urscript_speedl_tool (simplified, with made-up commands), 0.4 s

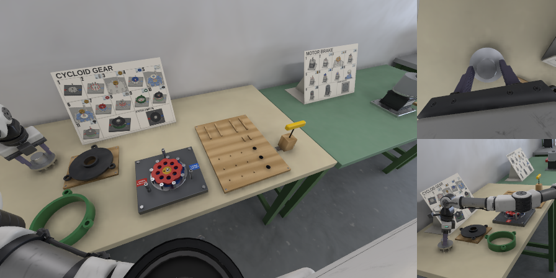R -640 498 391, -22 97 14, 55 0 84, 56. Base. Camera 535, 0 72 70, 100 0 0

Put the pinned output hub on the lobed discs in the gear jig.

speedl(in_tool([0.000, 0.000, 0.001, 0.00, 0.00, 0.00]), a=5)
rq_move(217)
set_base([0.000, 0.000, 0.000])
